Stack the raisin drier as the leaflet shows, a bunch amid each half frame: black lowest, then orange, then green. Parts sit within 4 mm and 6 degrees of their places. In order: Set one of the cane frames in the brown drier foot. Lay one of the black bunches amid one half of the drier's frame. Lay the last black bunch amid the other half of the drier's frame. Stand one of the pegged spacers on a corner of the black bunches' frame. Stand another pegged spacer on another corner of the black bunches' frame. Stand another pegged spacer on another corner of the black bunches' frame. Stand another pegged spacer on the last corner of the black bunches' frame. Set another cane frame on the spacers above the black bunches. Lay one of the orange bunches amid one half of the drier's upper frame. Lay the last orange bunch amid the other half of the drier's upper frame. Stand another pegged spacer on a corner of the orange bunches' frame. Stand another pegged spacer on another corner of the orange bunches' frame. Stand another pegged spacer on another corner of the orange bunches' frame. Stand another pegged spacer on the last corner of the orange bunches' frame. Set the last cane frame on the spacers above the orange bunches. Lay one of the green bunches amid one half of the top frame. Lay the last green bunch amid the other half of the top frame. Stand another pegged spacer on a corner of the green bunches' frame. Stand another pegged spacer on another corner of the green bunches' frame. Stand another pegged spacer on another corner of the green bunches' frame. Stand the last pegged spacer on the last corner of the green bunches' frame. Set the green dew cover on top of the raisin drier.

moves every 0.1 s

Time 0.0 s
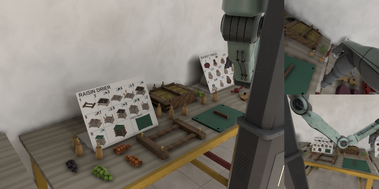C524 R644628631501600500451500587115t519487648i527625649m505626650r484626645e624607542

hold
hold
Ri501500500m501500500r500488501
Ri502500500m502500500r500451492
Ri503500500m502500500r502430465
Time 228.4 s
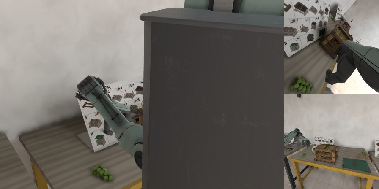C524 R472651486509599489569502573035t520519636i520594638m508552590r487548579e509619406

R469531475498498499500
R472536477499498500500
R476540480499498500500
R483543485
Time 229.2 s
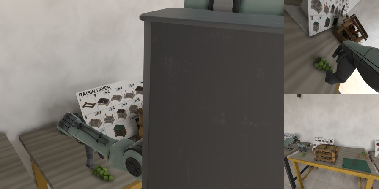C524 R457681473511598486567503575035t520519636i520594638m508552590r487548579e503618401

hold
hold
hold
R500500500
hold
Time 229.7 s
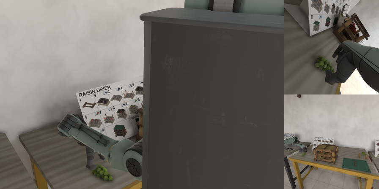C524 R457682473511599487567503575035t520519636i520594638m508552590r487548579e503619400

R500501500
R501508500
R501516499
R501520499
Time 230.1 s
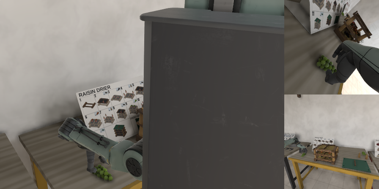C524 R457687473511599486567503575035t520519636i520594638m508552590r487548579e503618401

R500520499
R500516500
R500512500
R500507500
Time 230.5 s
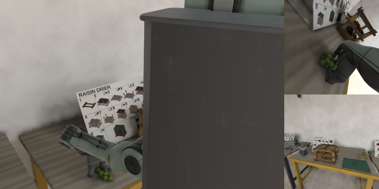C524 R457694473511598486567503575035t520519636i520594638m508552590r487548579e502617401

R500504499
hold
R500502500
R499502500
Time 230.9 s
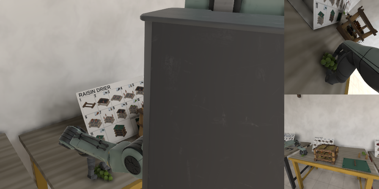C524 R457694473511599487567503575035t520519636i520594637m508552590r487548579e502617401

hold
Rt501501497i501498497
R500503500t502505493i502495493
R501504500
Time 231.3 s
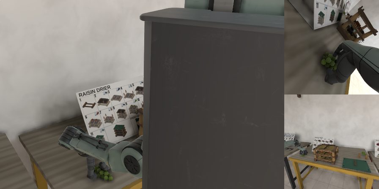C524 R457694473511599487567503575030t522522631i522590632m508552589r487548579e501617401

R501505499t501504496i501496497
R500506499t500503498i500496499
R500507499i500498500
R500508499t499498502
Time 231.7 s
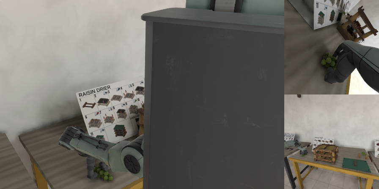C524 R457695473511599487567503575027t522524629i522589631m508553588r487548579e501617402

Rt500501502i501496499m499500500r500500498
R500509499m500500497r500500496
Rt500503500m500500497
Ri500496499m500500497r500500496
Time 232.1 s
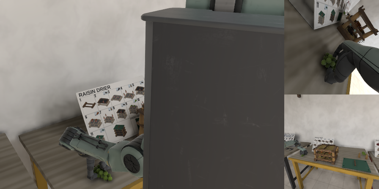C524 R457695473510599487567503575028t521523631i522587630m508553583r487548576e501617402

Rt500505498m500500497r500500497
Rm500500497r500500497
R501504498t501504499m500500497r500501497
R501495498m500500497r500501497
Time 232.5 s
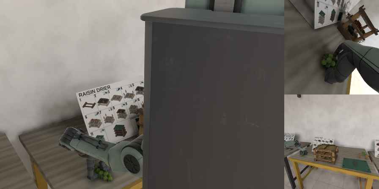C524 R457695473510599487566503575028t522523630i522587630m508554579r487549571e501617402

R502483499
R505465503m500500497r500501497
R509454507
R516454513501501499500
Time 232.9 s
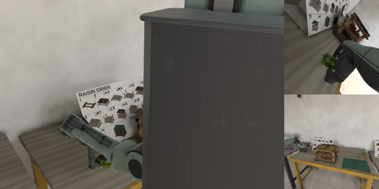C524 R460680475510599487566503575028t522523630i522587630m508554576r487550568e505620400

R522457520501502498500r499502499
R527462525501502498500
R529468527502502498500t500506497i501494499
R532472529502503498500
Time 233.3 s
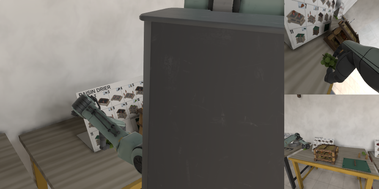C524 R472664486512599490569499573028t522524630i522588630m508554576r486552567e509620404

R533474531502503498500
R534477531503503498500
R534479531503503498500
R535480531502503498500
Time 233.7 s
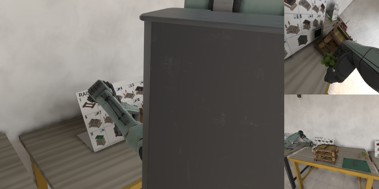C524 R487654500514599492572496569027t522524629i522588631m508554576r486552567e513618411

R535480531503503498500
R535479532503502498500
R536478532503502498500
R537478531503503498500
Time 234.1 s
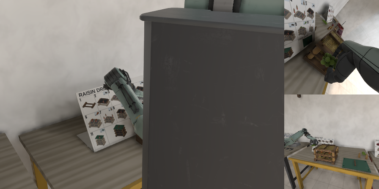C524 R503645514516599495575491566027t522524629i522588631m508554576r486552567e517615419

R536480530503503498500
R536482532503503498500
R535486533502503498500
R531493531502502499500
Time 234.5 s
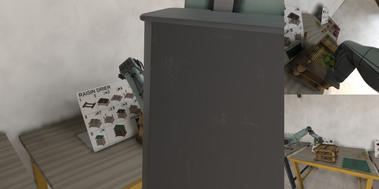C524 R519638528518598497577488562027t522524629i522588631m508554576r486552567e522609429

R526500525503502499500
R517507515
R508511506
R502511501
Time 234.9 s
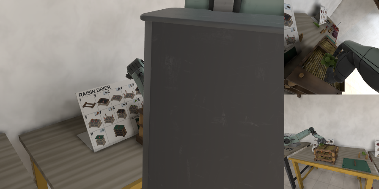C524 R526642534519598498578486561027t522524629i522588631m508554576r486552567e525606433

R499507500
Rt500504499
hold
hold
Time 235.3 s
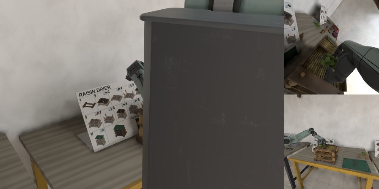C524 R525643534519598499578486561027t522524629i522588631m508554576r486552567e525607432

R501501499502500501500
R501503498504499503500
R501504497505499504500
R501505497505499504500
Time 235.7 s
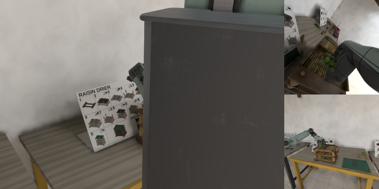C524 R525644534515599505578485561027t522524630i522587631m508554576r486552567e527610429

R501507498504499503500
R501509498503499502500
R501509499502500502500
R500508499
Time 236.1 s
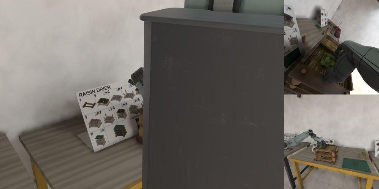C524 R526648533511599509578486561027t522524630i522587631m508554576r486552567e529614425

R500505500
R500504500
hold
R500501499
hold
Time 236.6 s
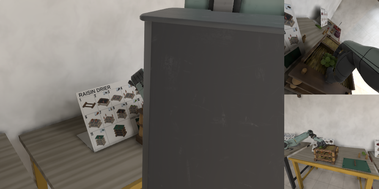C524 R526649533511599509578486561027t522524629i522588631m508554576r486552567e529614425

hold
R500500500
hold
R501499501
hold
R501500501
R501501501
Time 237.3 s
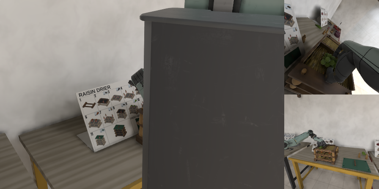C524 R526649533511599509578486561027t522524629i522587631m508554576r486552567e529614425

R502501500
hold
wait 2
R500501500t499502500i500497499
Rt500500501i500499500
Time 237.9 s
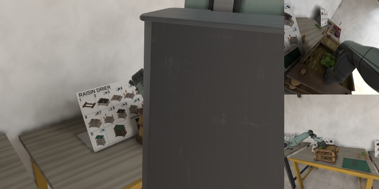C524 R526649533511599509578486561027t522524629i522588631m508554576r486552567e529614425

Rt500499500i500501500
hold
Rt500498500i500501500
Ri500501500
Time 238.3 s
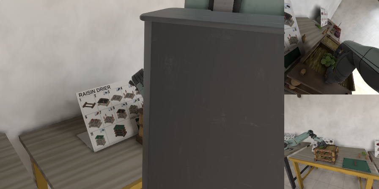C524 R526649533511599509578486561030t522523629i522589631m508554576r486552567e529614425

Rt500494505i499504504
R499500500t500494506
hold
Rt500494504
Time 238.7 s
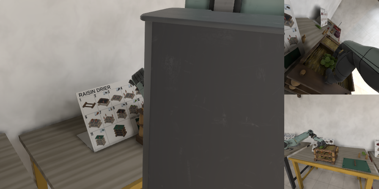C524 R526649533511599509578486561033t522521634i521593635m508554576r486552567e529614426

R499497500
R498487500t498493503
R490475502498500499500t497495501
R480463505496500500500t499502498m500499505r500498504
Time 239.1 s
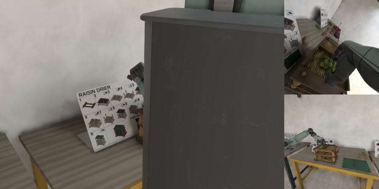C524 R523641534511599507578487561040t520514637i521593635m508554576r486552567e528612427

R471459507494500501500t501504497m500499507r501497508
R466460508492499501500t501504498m500500507r501497508
R465462509491500501500m500500507r500499507
R464463509492500501500t500501500m500500507
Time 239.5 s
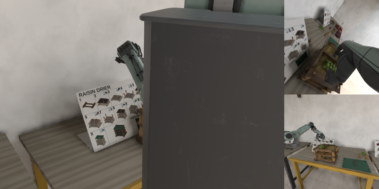C524 R508624537510599495578495562035t521519634i521593635m508553586r486549577e518595439

R466464508493500501500r500500503
R470468507493500501500
R476474507494499501500m500500501
R484482505
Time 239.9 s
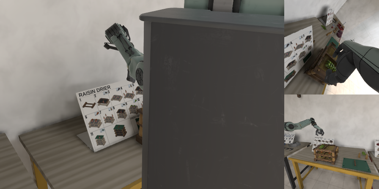C524 R496611540509599486578502563034t521519634i521593635m508553589r487548579e510572448

R492490503499500501500
R497496501
hold
R499500500
hold
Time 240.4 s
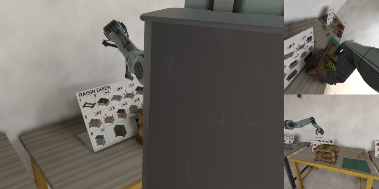C524 R495610540509599485578503563034t521519634i521593635m508553589r487548579e508567449

hold
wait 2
R501500500
R502500500
hold
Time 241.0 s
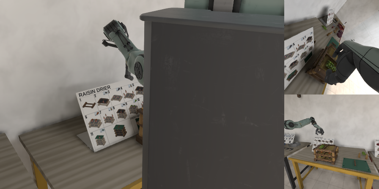C524 R495610540508599485578503563034t521519634i521593635m508553589r487548579e509568449

hold
hold
hold
B503500500
B508500499
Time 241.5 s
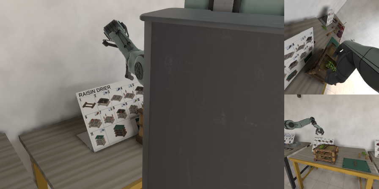C524 R495609541509599486578502563034t521519634i521593635m508553589r487548579e509568449

B513500499
R502501502499500500500 B517500498
B521500497
B526500496
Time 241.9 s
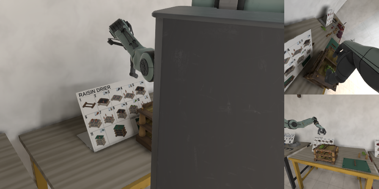C524 R501609549509598485578503562034t521519634i521593635m508553589r487548579e513567456

B530500496
B534500495
B538500495
B542500494
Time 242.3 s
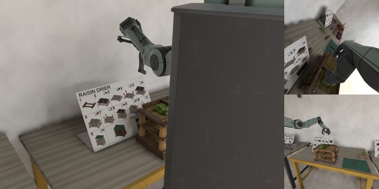C524 R512609563508598485579503561034t521519634i521593635m508553589r487548579e522567469

B545500494
B548500493
B552500493
B555499492
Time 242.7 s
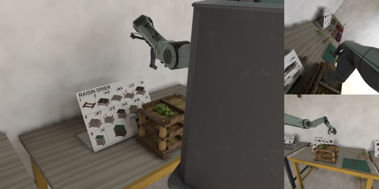C524 R527609582508598485580503560034t521519634i521593635m508553589r487548579e535567488

B557499492
B559500493
B561500494
B563499491
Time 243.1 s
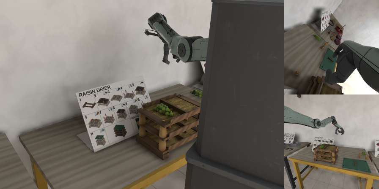C524 R546609605508598484582503558034t521519634i521593635m508553589r487548579e551567510

B564499490
B565499492
B566499492
B567499492
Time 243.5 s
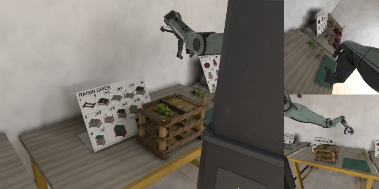C524 R569610630507598484583503555034t521519634i521593635m508553589r487548579e571567535

B567500493
B566500493
B565499490
B565499490
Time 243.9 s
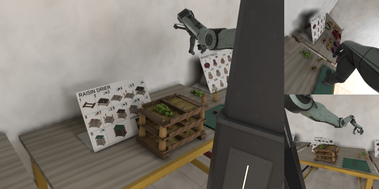C524 R591610655507598484585503553034t521519634i521593635m508553589r487548579e590567560

B564500493
B562500493
B560499491
B558499491
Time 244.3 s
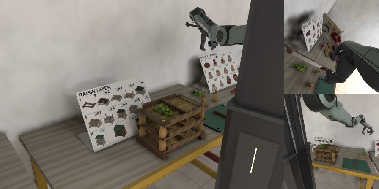C524 R612610677506598484586503551034t521519634i521593635m508553589r487548579e610567582

B556500494
B553500494
B550500493
B547500493
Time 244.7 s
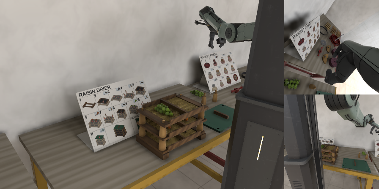C524 R630610695506598483587503549034t521519634i521593635m508553589r487548579e626567601

B543500494
B540500494
B536500495
B532500495
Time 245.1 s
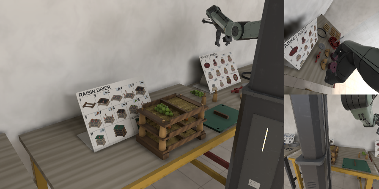C524 R644610709506598483588503548034t521519634i521593635m508553589r487548579e639567615

B528500496
B524500496
B519500497
B514500498
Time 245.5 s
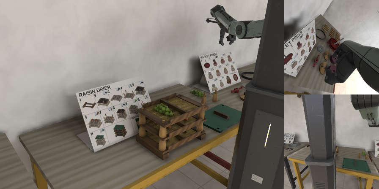C524 R653610716505598483588503547034t521519634i521593635m508553589r487548579e648567623

B510500499
B506500499
B502500503
B500500512
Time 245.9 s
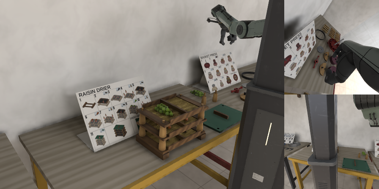C524 R653610718505598483588503547034t521519634i521593635m508553589r487548579e650567626

B500500526
R497500499 B500500540
B499500549
R498500500 B500500554
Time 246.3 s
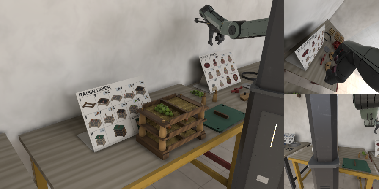C524 R627610715508598484582503558034t521519634i521593635m508553589r487548579e637567623

B500500554
B500500550
B500500542
B500500531
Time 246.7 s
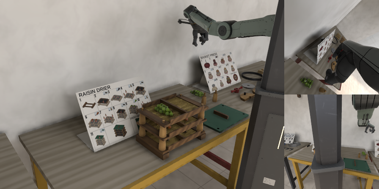C524 R599610708510598486572503569034t521519634i521593635m508553589r487548579e621567618

B500500517
R503500501
hold
hold
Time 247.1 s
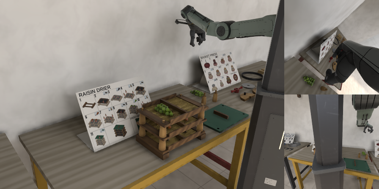C524 R596610707510598486571503570034t521519634i521593635m508553589r487548579e619567617

hold
hold
hold
R501504500e500504500
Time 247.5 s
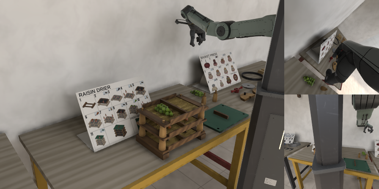C524 R596610707510598486571503570034t521519634i521593635m508553589r487548579e619567617

R501511500e500511500
R500518500e500517500
R499523500e500521500
R500526500e500523500
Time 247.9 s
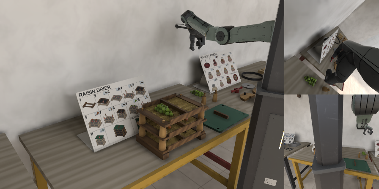C524 R596619707510598486571503570034t521519634i521593635m508553589r487548579e619574617

R500523500e500522500
R500520500e500521500
R500519500e500521500
R500520500e500521500
